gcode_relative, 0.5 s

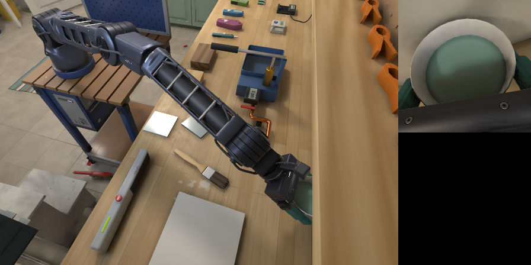R 603 1034 92, 14 81 -56, 99 -17 0, 97. Camera 872 833 637, -58 -19 -79, -30 95 -1

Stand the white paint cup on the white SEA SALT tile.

G91 G1 X-11.7 Y-37.2 Z-0.1 A0.1 B0.2 C3.0 S84.0
